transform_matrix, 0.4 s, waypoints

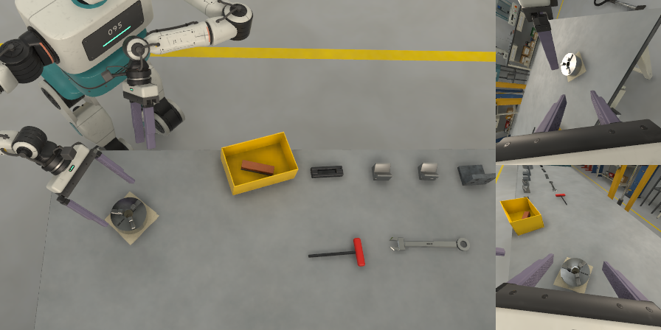R 477 -314 135, 72 23 -66, 30 -95 0, 122. L 394 -138 116, 55 -48 -68, -78 1 -63, 60. Camera 914 -422 1306, -20 34 -92, 73 67 8
right matrix: 0.624 0.303 0.720 0.477 0.201 -0.953 0.227 -0.314 0.755 0.004 -0.656 0.135; gripper: 0.122
left matrix: -0.312 -0.776 0.548 0.394 -0.875 0.009 -0.484 -0.138 0.371 -0.631 -0.682 0.116; gripper: 0.060

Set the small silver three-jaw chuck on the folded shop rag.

done
